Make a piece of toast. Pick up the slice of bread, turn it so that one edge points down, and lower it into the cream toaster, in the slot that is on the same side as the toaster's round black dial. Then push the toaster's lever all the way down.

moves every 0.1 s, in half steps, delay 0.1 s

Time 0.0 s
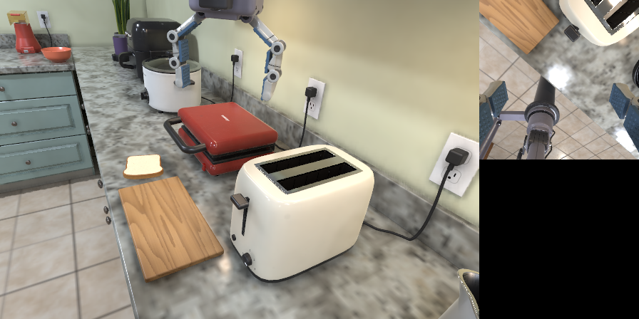C530 R495530344501600501596500472106

hold
R496504504
R490508510500502497500
R480516517501506493500
R471526527503510489500
R458536540504512484500
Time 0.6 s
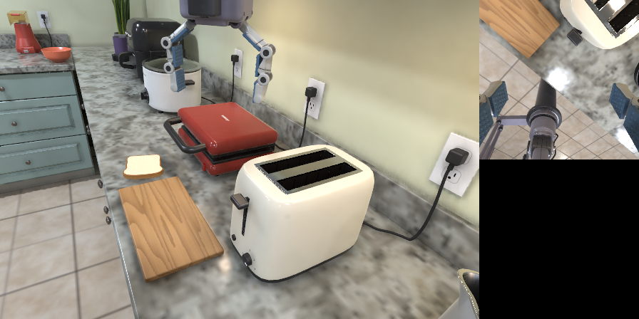C530 R490534348506600501595495468106

R444546551506514483500
R434554561510518482500
R427560568513520479460
R424562571515518479460
R423562573520518480460
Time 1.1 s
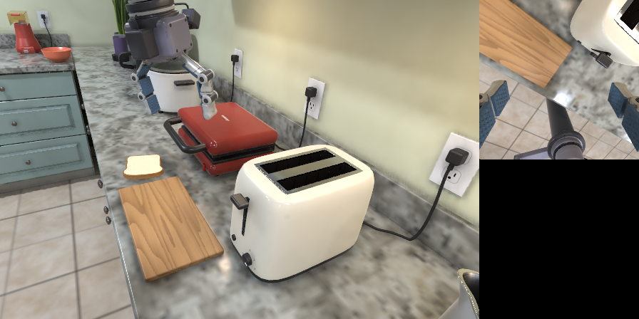C530 R470550367527596510585481450074

R423562573524516481460
R423562573527514484476
R423562573531514488500
R423562573532512493500
R424562571531510494500
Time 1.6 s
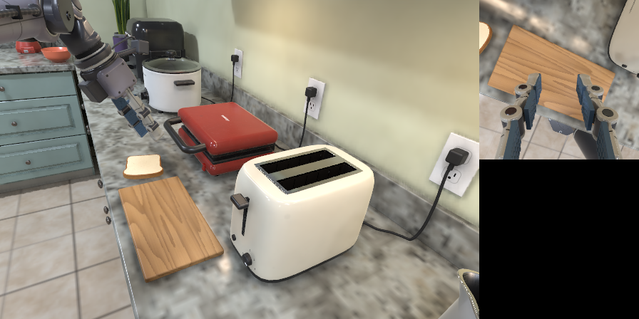C530 R448568388542586530575487435040

R427562571530508496500
R434560570527506498500
R440560567521504498500
R445560564516504498500
R451560561510502501500
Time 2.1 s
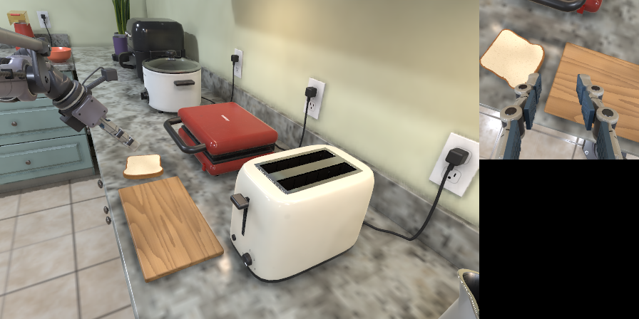C530 R431585406546577544571498429040

R461556557506500503500
R466550551
R472542543
R478534534
R485526524
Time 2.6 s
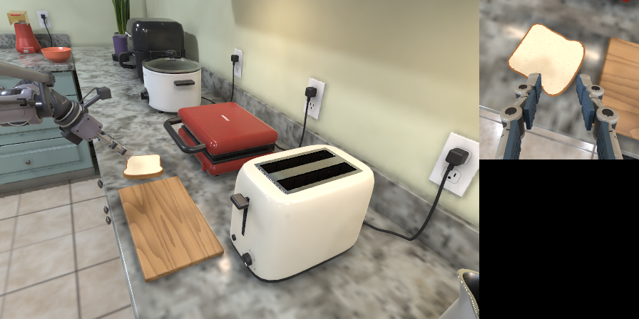C530 R424597418545577545571500429040

R490516516
R494508509
hold
hold
R501500501
R509506508
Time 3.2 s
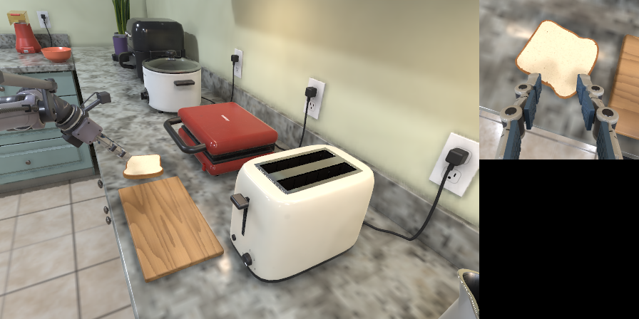C530 R423599420545577546571500429040

R517514517
R528522525
R537528534
R537530536
R533530532
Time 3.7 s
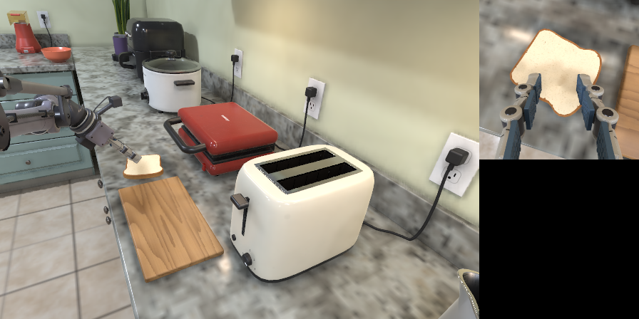C530 R430605427545577546571500429040

R524528524
R514526514
R507520507
R504512504
R503506503
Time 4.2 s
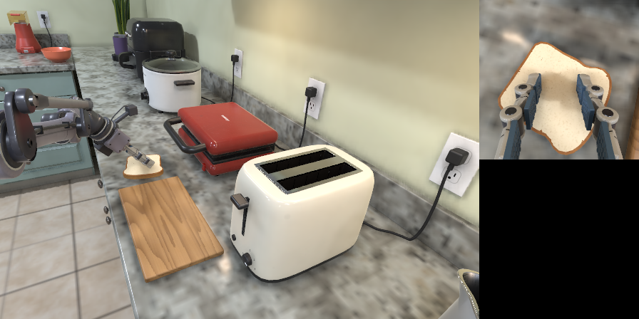C530 R434611431545577546571500429040

hold
hold
hold
R494500497500498500500
R487500493500496500500
R476502487500492500500
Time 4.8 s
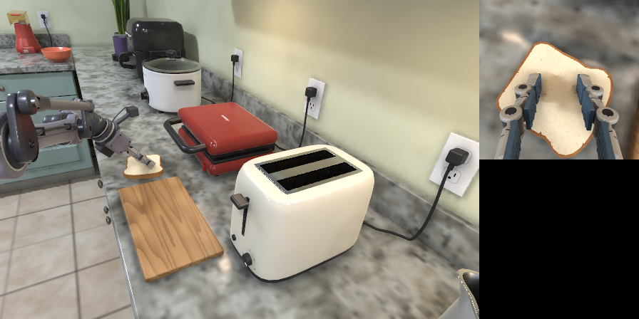C530 R434611431545577546572500430040

R464502482500490500500
R457500478500488500500
R456500476500486500500
R455502475500484500500
R456500476500486500500
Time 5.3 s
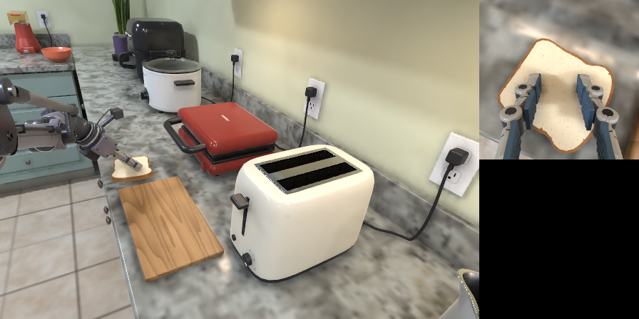C530 R423611425539576551579500439040

R457500478500486500500
R462500479500488500500
R470502485499492501500
R482500490499494501500
R491500494
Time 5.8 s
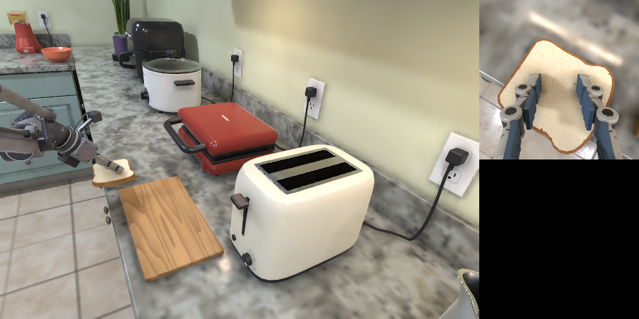C530 R414611420534577555585500447040

hold
hold
hold
R496490499499496496500
R493478496498492487500
R486470489496486473500
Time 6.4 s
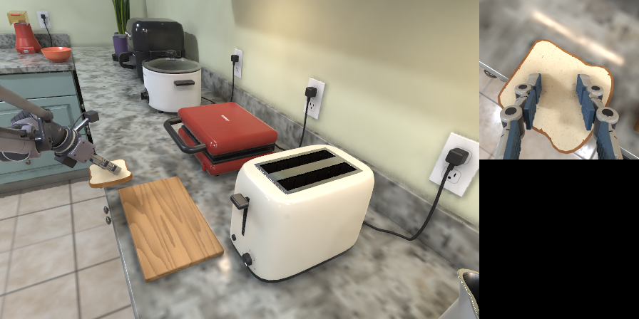C530 R412609419534576555587498450040

R479466482494476460500
R469472475493468448500
R466482472490466439496
R466490472488468435500
R466498472488470432500
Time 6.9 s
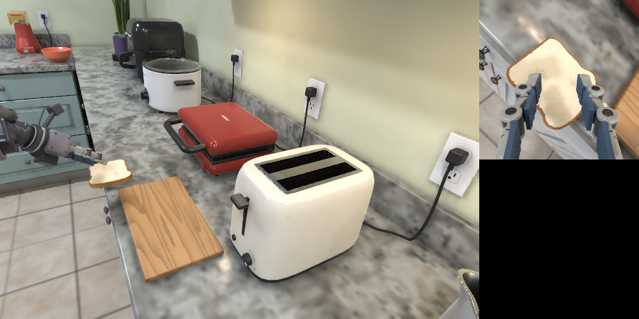C530 R405603413550561561586455475036

R466504472488472432500
R467510473488474432500
R474520480488476435500
R481530485490480436500
R490542493491486441500
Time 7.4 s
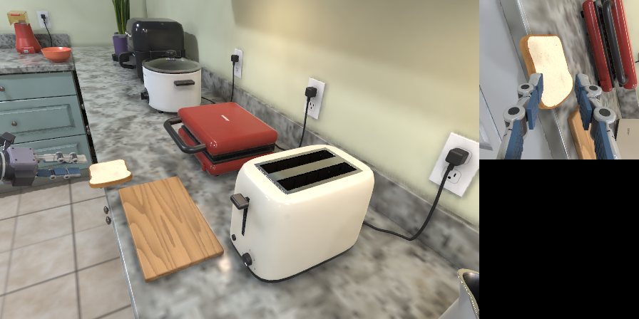C530 R396607406564528572538408502036

R494550497493490448500
R500542500494492460500
R500526500496494476500
R500512500497498489500
R500504500
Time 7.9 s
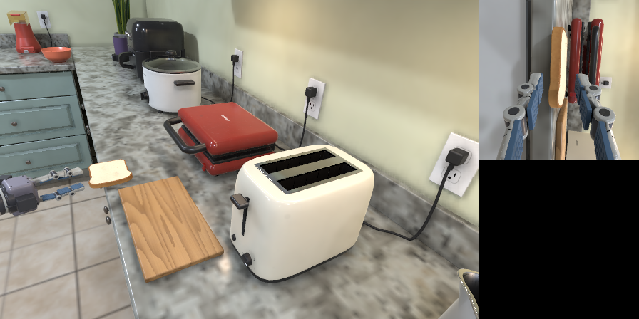C530 R396615406565510575506401508036

hold
hold
R506502508
R513504515
R519504524500502500500
R523506528500504500500
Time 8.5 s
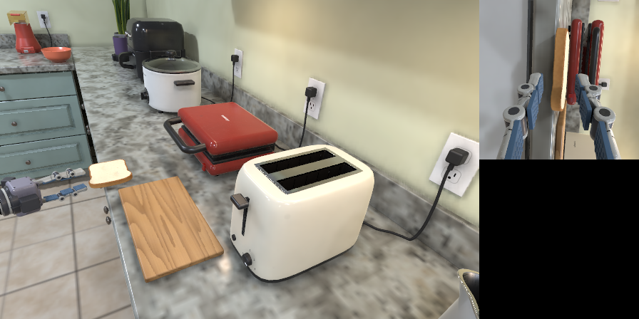C530 R398616409566510575507401508036

R521504527
R517502522500500500484
R513500515
R510500510
hold
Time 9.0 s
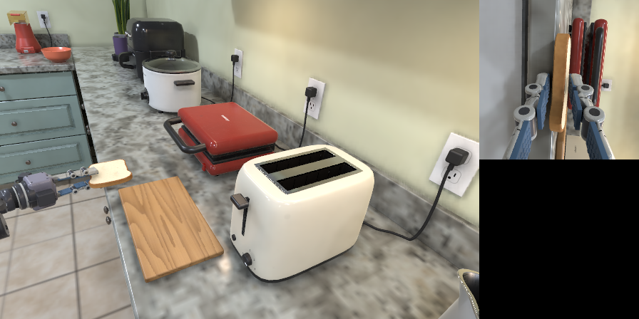C530 R402617414567510574507401508020

hold
R500500500500500500492
hold
R500500500500500500496
hold
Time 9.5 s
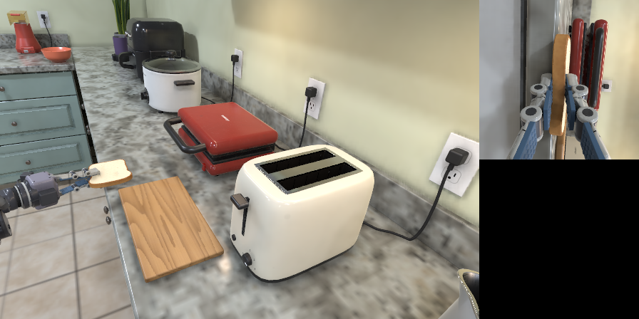C530 R403617414567510574507401508008

hold
hold
R501492501496500510500
R506480503490500521500
R510464504482500536500
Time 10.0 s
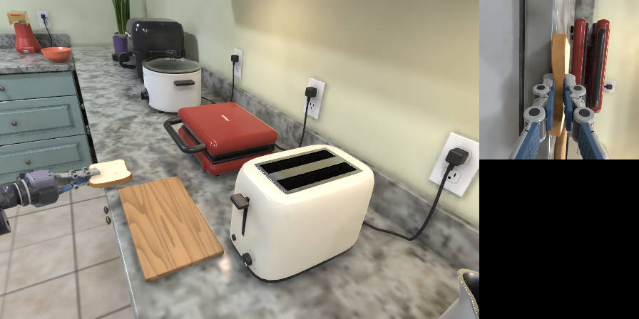C530 R403614415565521573518402513008

R513450507475500548500
R516442504471502555500
R520438503472506560500
R525436500478514560500
R531436497482522558500
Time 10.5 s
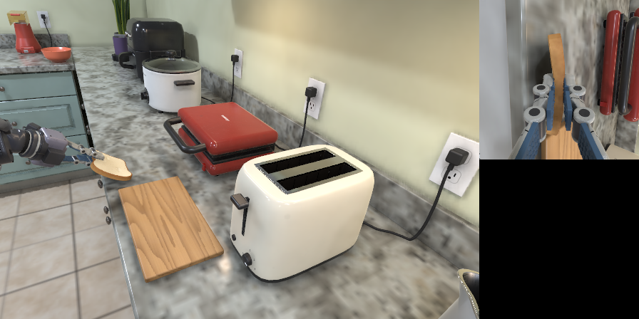C530 R409597416545568558566431529007

R537436494482526558500
R537436494483530557500
R537438494485530555500
R534444494486528551500
R525458497489520540500
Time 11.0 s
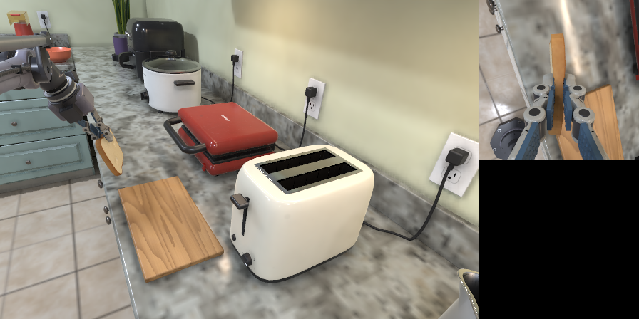C530 R419581414516591537596477514007

R516472498493512524500
R507486499497506511500
hold
hold
hold
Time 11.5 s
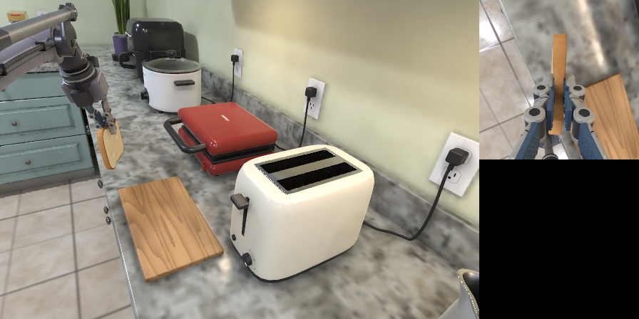C530 R420578414510593535598486510007

hold
R507496499500504500500
R518492493501508501500
R532484484501514501500
R545476477501520501500
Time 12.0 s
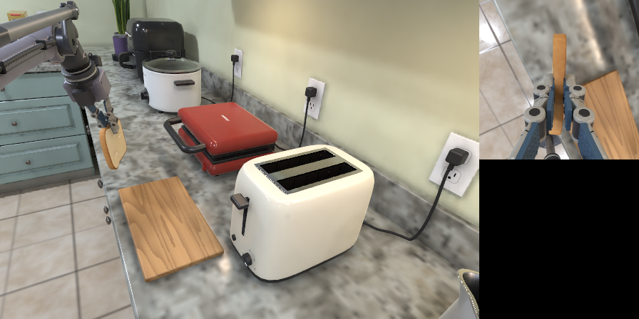C530 R425575411512593535599486502007

R562468471503528503500
R575460464503536503500
R586454458503540503500
R593450454504544504500
R597450453504546504500
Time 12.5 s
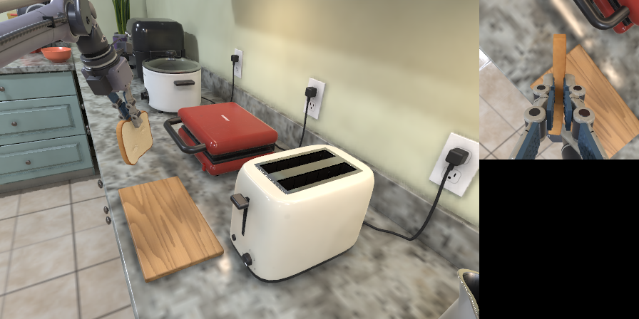C530 R448563400521593532594491466007

R597450453504544504500
R597448453503544503500
R594448453503546503500
R594450453504546504500
R596452451506544503500
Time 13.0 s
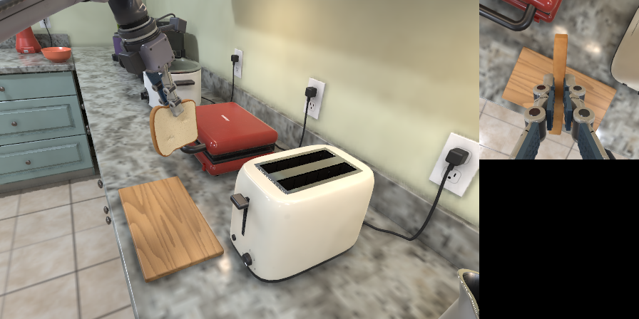C530 R472551389528593525574496433007

R594456453504540501500
R594462453501534501500
R593470454501526501500
R593478454501520501500
R592486455501514501500
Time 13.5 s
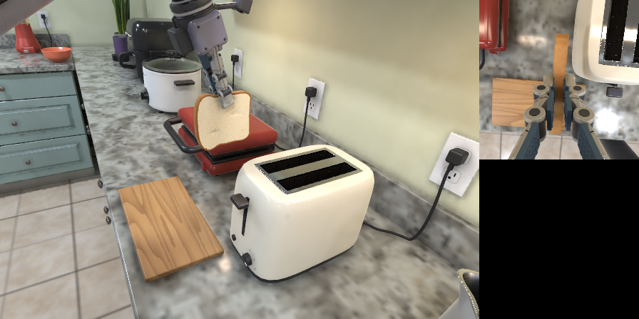C530 R498541375532593519551500414007

R590492457
R590498457501502499500
R589500455
R582502460
R575502464
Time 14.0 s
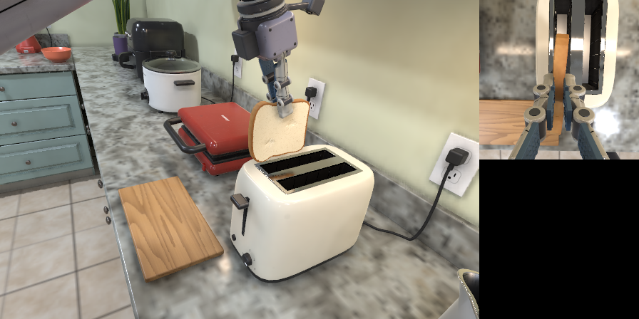C530 R522540363532593519548501412007

R563502470
R548500477
R531500486
R520500491
R510500496
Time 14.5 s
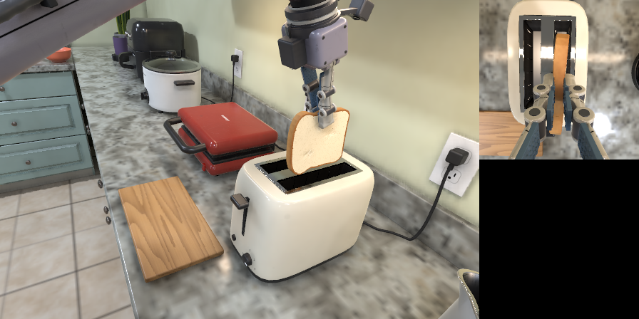C530 R535540357533593519548500412007

hold
hold
hold
hold
hold
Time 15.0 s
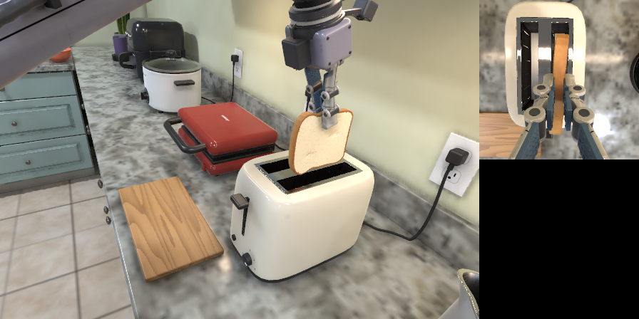C530 R535540357533593518548500412007

hold
hold
hold
hold
hold
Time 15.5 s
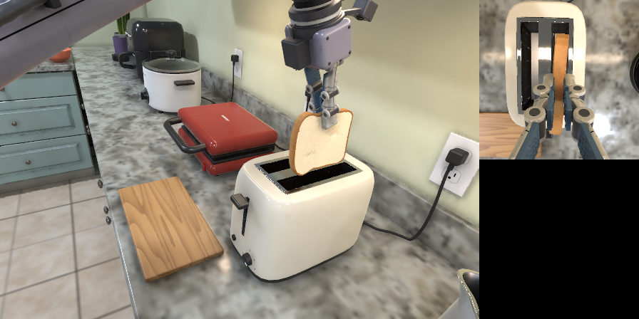C530 R535540357533593518548500412007

hold
R501504499500498500500
R503512500500496500500
R503522500500494500500
R501530501500492500500
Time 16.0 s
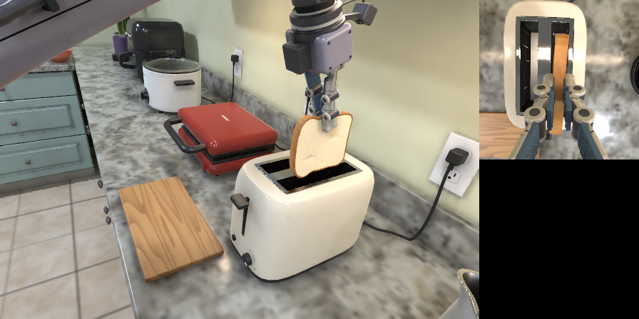C530 R535543357533593519551500414007

R503536503
R503540503499498501500
R503544500497500503500
R501548499
R501550501497500503500
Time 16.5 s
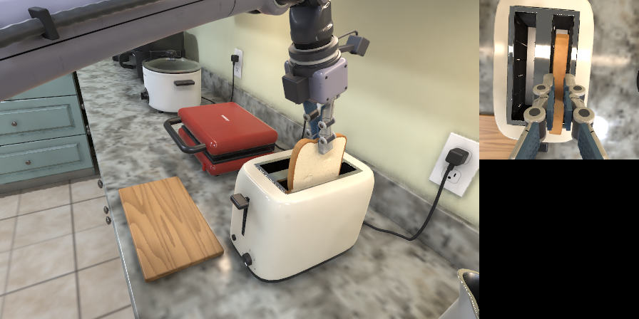C530 R536555358531593519553500415007

R501548501499500504500
R503536500
R501524499
R500510500499500501500
hold
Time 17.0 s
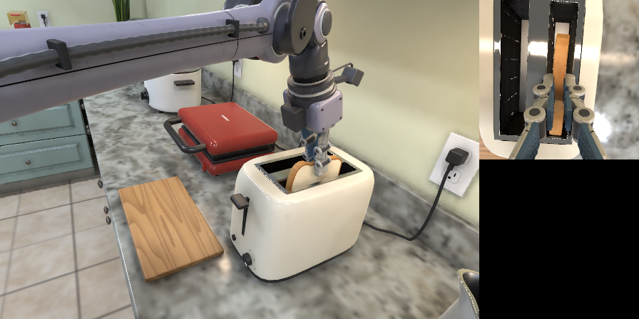C530 R536564358529594518553500415007

hold
hold
R500500500500500500509
hold
hold
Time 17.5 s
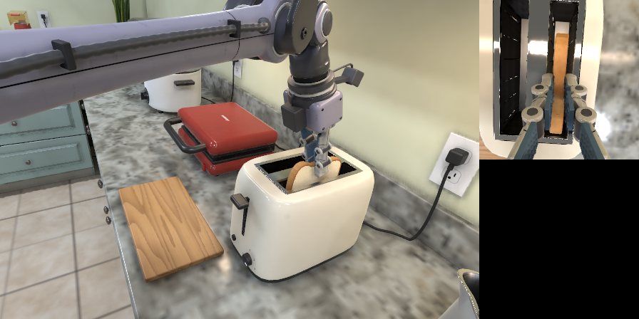C530 R536563358529594518553500415016

hold
R500498500500500500510
R500496500
R500494500
R499490499
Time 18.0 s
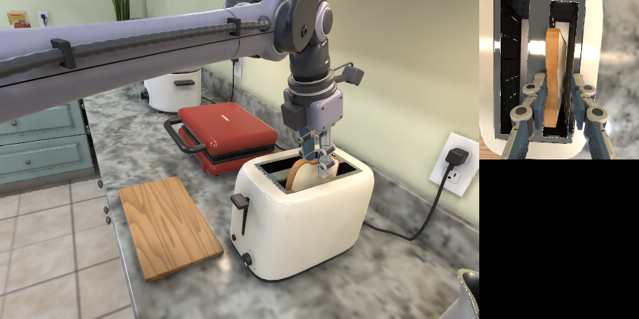C530 R536563358529594518553500415026

R494484497
R484476493
R476470490499502501500
R462468485497502506500
R443472481494502509474
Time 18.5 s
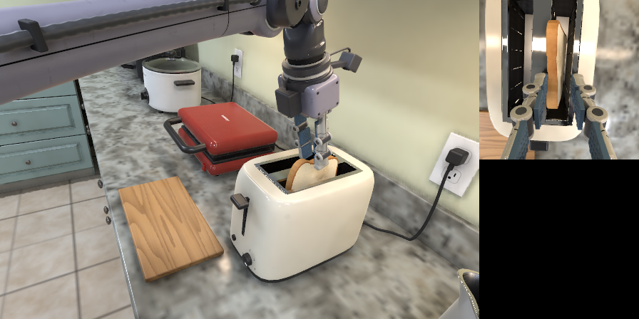C530 R529555355526595516552500414026

R426482478493502513500
R419492477490504516500
R418500475490504516500
R423508478492504514500
R438524481494502511500
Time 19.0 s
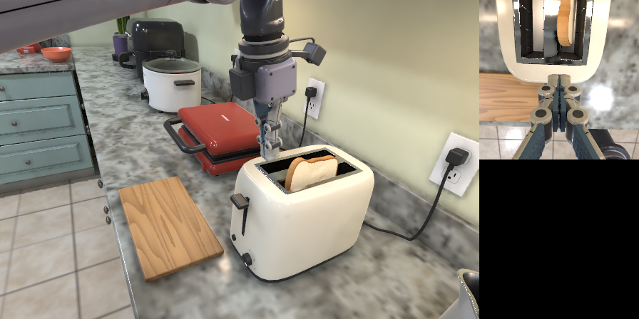C530 R508555349514599508549500413000

R452538483496502507500
R466546486
R479544490
R487534493
R493522496
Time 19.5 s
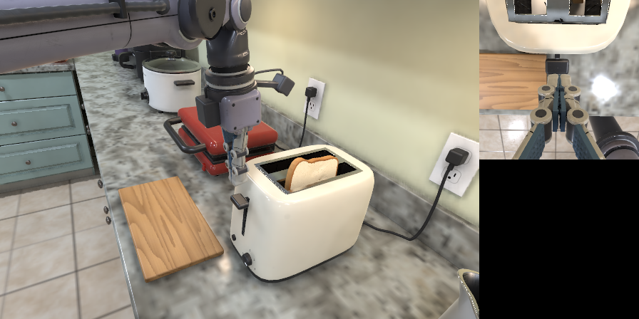C530 R501565346513599507548500412000

hold
hold
R500500500
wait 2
R503506503
R504514504
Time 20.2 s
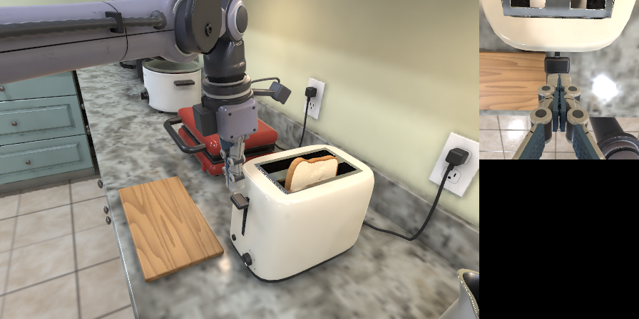C530 R500567346512599507548500412000

R504526504
R503534506
R501538504
R501540501
R501542501
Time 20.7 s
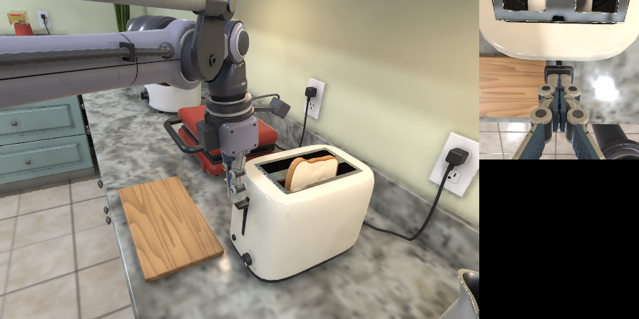C530 R501576347512599507548500412000

R501542501
R500544500
R500542500
R500538500
R500532500
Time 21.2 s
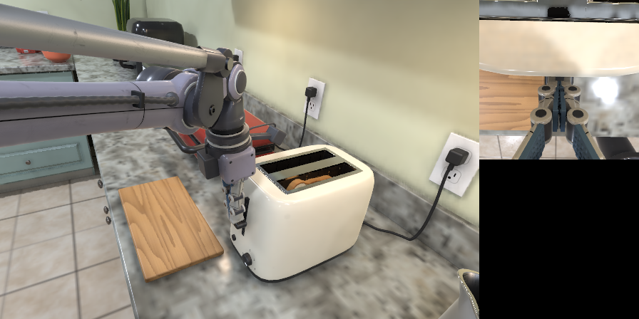C530 R501586347512599507548500412000

R500522500
R500514500
hold
R500502500
hold
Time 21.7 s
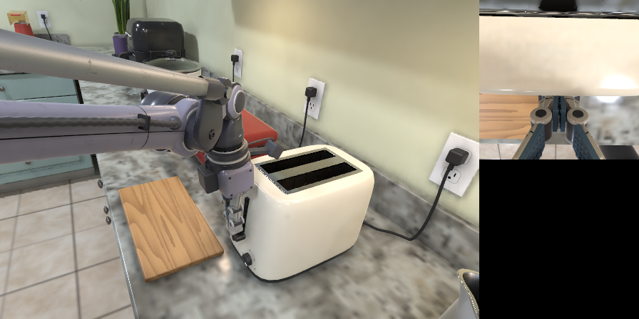C530 R501591347512599507548500412000

hold
R499492499
R494482497
R489468494
R484454490500500500540
R477440486500500500540
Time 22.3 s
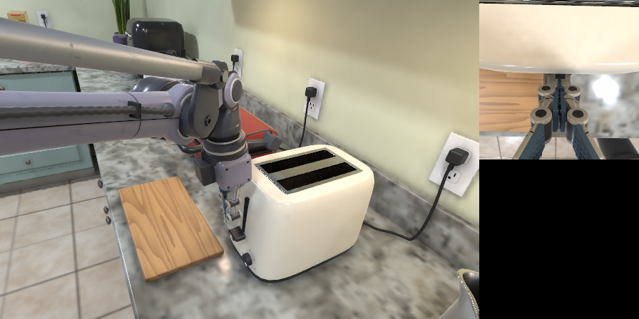C530 R498582345512599507548500412001

R472428483500500500540
R466420480500500500540
R464418479500500500540
R467426482500500500540
R470436485500500500540
